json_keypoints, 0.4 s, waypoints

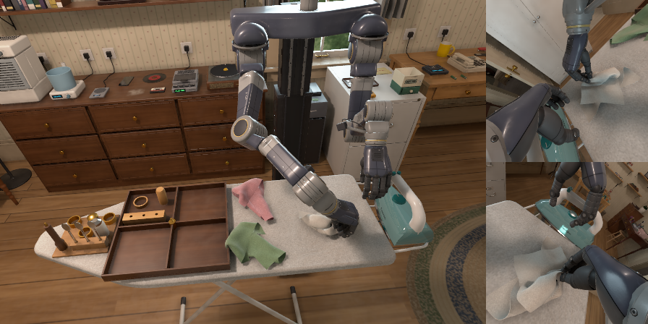R 587 -5 923, -7 0 -100, -3 100 0, 0, tips 17 44 125, 22 57 126, 4 49 125, -13 47 122, -28 49 109. L 501 100 988, 0 0 -100, -98 21 0, 56, tips 15 -11 124, 21 -82 125, 4 -82 125, -13 -83 121, -27 -85 109. Base. Camera 1123 -302 1649, -77 3 -64, 8 100 -5
{"right": {"points": [595.5, -5.5, 1042.5, 587.5, -15.2, 922.8, 586.8, 4.8, 922.9], "thumb": [16.9, 44.3, 125.1], "index": [22.1, 56.5, 126.4], "middle": [4.3, 49.5, 125.0], "ring": [-12.8, 46.8, 122.0], "little": [-27.8, 49.1, 109.2]}, "left": {"points": [500.4, 99.5, 1107.7, 463.3, 107.9, 987.7, 537.9, 92.0, 987.8], "thumb": [14.9, -11.1, 124.4], "index": [21.1, -82.2, 125.4], "middle": [3.8, -82.4, 125.4], "ring": [-12.7, -82.7, 121.1], "little": [-27.5, -84.7, 108.9]}, "base": [0.0, 0.0, 0.000]}

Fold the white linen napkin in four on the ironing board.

{"right": {"points": [596.8, -5.4, 1036.7, 589.0, -15.3, 917.0, 588.3, 5.1, 917.1], "thumb": [17.6, 67.0, 115.5], "index": [19.6, 43.0, 121.4], "middle": [4.7, 44.3, 122.4], "ring": [-12.8, 46.7, 122.0], "little": [-27.7, 49.0, 109.9]}, "left": {"points": [500.3, 99.4, 1107.8, 463.4, 107.8, 987.7, 537.7, 92.0, 987.8], "thumb": [15.0, -10.9, 124.1], "index": [21.0, -82.6, 125.2], "middle": [3.8, -82.6, 125.4], "little": [-27.7, -85.0, 108.8]}, "base": [0.2, 0.0, 0.000]}
